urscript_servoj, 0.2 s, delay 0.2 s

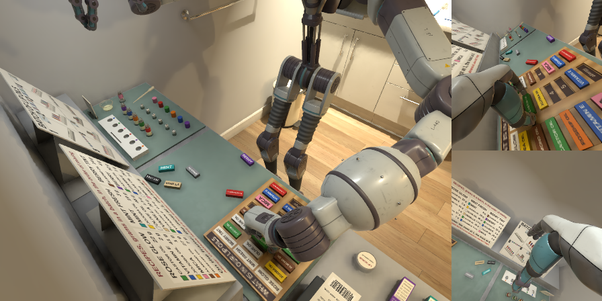R joints 90 32 -43 107 53 -113 50, 696 -121 547, 0 0 -100, 100 0 0, 119, tips 21 -13 152, 30 130 154, 6 130 155. L joints 72 53 -75 70 115 -70 -87, 695 367 47, 0 0 -100, 4 100 0, 34, tips 22 -21 153, 21 -94 155, 9 -56 79. Torso joints 545. Camera 1001 578 782, -47 -52 -71, -71 70 -4
servoj([1.5713, 0.5527, -0.7481, 1.8641, 0.9241, -1.9671, 0.8729]) # right
rq_move(0) # right
set_thumb([0.021, -0.013, 0.152]) # right
set_index([0.030, 0.130, 0.154]) # right
set_middle([0.006, 0.130, 0.155]) # right
servoj([1.2621, 0.9199, -1.3065, 1.2230, 2.0011, -1.2172, -1.5249]) # left
rq_move(182) # left
set_thumb([0.022, -0.021, 0.153]) # left
set_index([0.021, -0.094, 0.155]) # left
set_middle([0.009, -0.056, 0.079]) # left
set_torso([0.545])

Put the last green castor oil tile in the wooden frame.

rq_move(177) # left
set_thumb([0.021, -0.019, 0.153]) # left
set_index([0.021, -0.096, 0.155]) # left
